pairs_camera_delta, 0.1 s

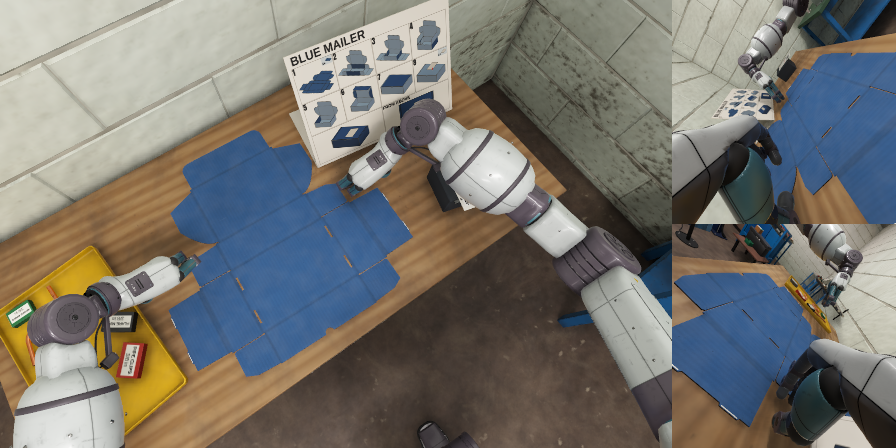R 61 -106 1040, -17 14 97, -83 52 -22, 20, tips 22 38 153, 30 78 155, 6 79 154. L -360 104 893, -10 -7 99, -85 53 -5, 26, tips 24 -26 133, 25 -90 135, 9 -54 93. Base. Camera 978, 0 -33 -94

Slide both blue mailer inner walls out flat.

R: position x=+0 y=+0 z=+0 grip=+1 thumb thumb_x=+0 thumb_y=+0 thumb_z=+0 index index_x=+0 index_y=+0 index_z=+0 middle middle_x=+0 middle_y=+0 middle_z=+0 | L: position x=-16 y=+21 z=-7 rotation rx=-6.0 ry=-0.5 rz=-1.4 thumb thumb_x=+0 thumb_y=+1 thumb_z=-1 index index_x=+0 index_y=+0 index_z=+0 middle middle_x=+0 middle_y=+1 middle_z=-1 | base forward=+0 left=+0 turn_left=+0.0
